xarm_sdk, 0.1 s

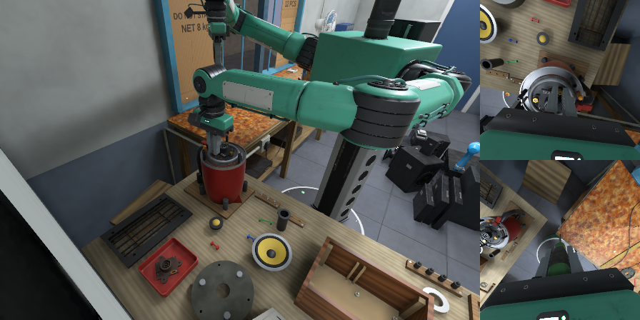R 499 -296 401, 0 0 -100, -26 -97 0, 29. L 639 -5 216, 1 0 -100, 49 -87 0, 9. Base. Camera 837 516 602, -39 -69 -61, -88 46 4
right.set_servo_cartesian([498.8, -296.3, 401.4, 179.8, 0.1, -14.8])
right.set_gripper_position(224)
left.set_servo_cartesian([639.1, -5.0, 216.2, 179.8, -0.3, 29.2])
left.set_gripper_position(72)
base.move(0.0, 0.0, 0.0)

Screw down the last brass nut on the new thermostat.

right.set_servo_cartesian([498.8, -296.3, 401.6, 179.7, 0.1, -14.8])
right.set_gripper_position(0)
left.set_servo_cartesian([638.6, -4.8, 215.3, 179.9, -0.2, 4.2])
left.set_gripper_position(2)
base.move(0.0, -0.1, 0.0)
